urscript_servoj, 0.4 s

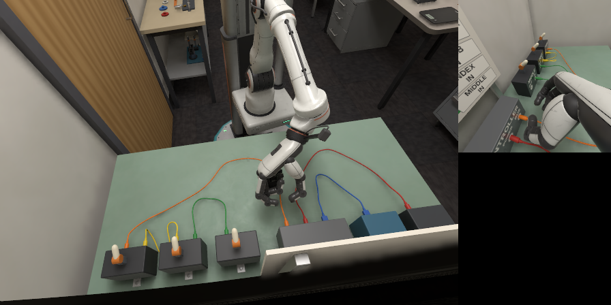R joints 3 3 110 -65 52 128, 681 -156 104, 67 2 -74, -13 -98 -14, 14, tips 25 41 155, 25 92 157, 9 62 105, -14 57 94, -30 55 85. Torso joints 287. Base. Camera 885 -325 748, -56 8 -82, 27 96 -9
servoj([0.0586, 0.0531, 1.9170, -1.1363, 0.9039, 2.2425])
rq_move(228)
set_thumb([0.025, 0.041, 0.155])
set_index([0.025, 0.092, 0.157])
set_middle([0.009, 0.062, 0.105])
set_ring([-0.014, 0.057, 0.094])
set_little([-0.030, 0.055, 0.085])
set_torso([0.287])
set_base([0.000, 0.000, 0.0000])

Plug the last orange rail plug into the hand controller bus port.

servoj([0.0152, -0.1430, 2.0465, -1.2402, 0.9858, 2.1459])
rq_move(214)
set_thumb([0.024, 0.036, 0.155])
set_index([0.024, 0.097, 0.156])
set_ring([-0.014, 0.057, 0.093])
set_little([-0.030, 0.055, 0.084])
